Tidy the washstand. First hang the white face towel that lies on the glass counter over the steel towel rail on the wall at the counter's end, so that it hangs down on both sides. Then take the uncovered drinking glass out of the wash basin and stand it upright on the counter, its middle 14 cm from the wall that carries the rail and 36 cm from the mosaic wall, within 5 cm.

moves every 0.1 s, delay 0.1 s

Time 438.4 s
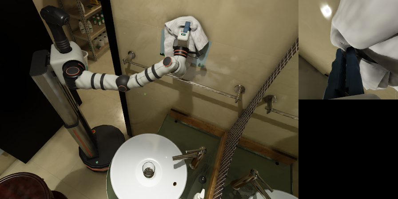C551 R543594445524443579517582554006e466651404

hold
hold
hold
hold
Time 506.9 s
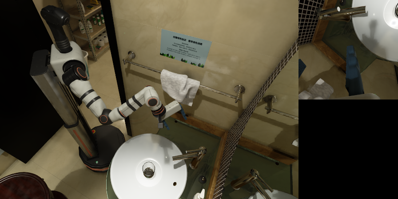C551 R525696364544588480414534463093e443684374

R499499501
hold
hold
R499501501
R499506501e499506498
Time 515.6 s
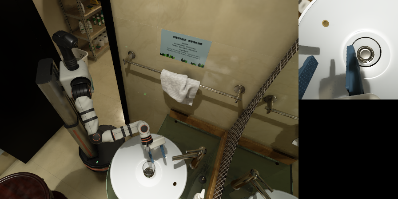C551 R505752339529571436409500459065e423720365

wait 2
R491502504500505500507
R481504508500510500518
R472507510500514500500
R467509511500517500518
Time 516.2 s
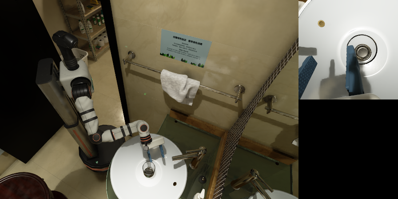C551 R500753341522571433405500469083e421723366

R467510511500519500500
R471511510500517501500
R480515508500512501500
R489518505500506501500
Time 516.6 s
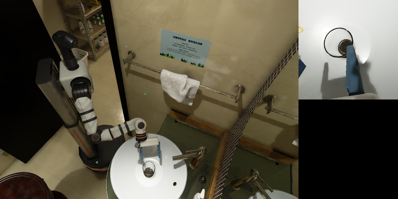C551 R487758345505571430400501493094e418728371

R495512502500503501500
R498504501500501500500
hold
hold
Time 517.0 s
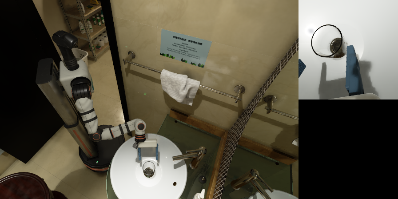C551 R485763346502572430400500497094e418730373

R500503498
R501506495
R501508492
R501509491
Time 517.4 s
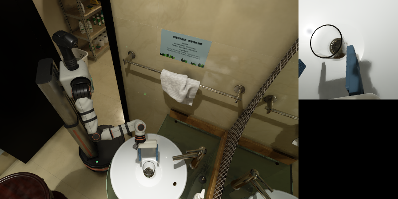C551 R485764344502572430400500497094e418730373

R500510491
R500510492
R500509492
R500509492
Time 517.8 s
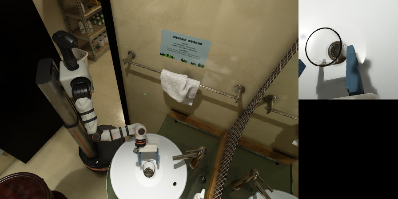C551 R486769340502572430400500497094e417730372

R500510492
R500511491
R500512489
R500512488
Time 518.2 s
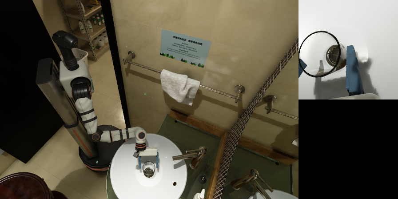C551 R486774335502572430400500497094e418730372

R500511488
R501510490499500500492
R503506495
R504501499
